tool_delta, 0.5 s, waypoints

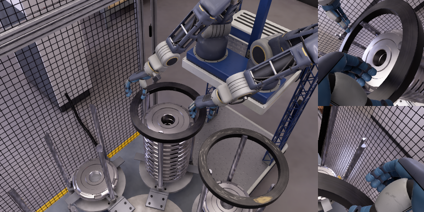R -93 870 829, -10 94 -32, -96 0 28, 45, tips 13 11 104, 18 68 105, 3 68 105, -11 69 102. L 161 871 733, -1 100 -3, 94 0 -35, 45, tips 13 -11 104, 18 -68 105, 4 -68 105, -10 -68 102. Camera 1940, 0 75 66, 100 0 0

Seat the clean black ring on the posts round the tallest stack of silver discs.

R539506422500500500521t500490500i500510500m501510500r500510500 L487495413500500500521t500510500i500489500m500490500r500490500
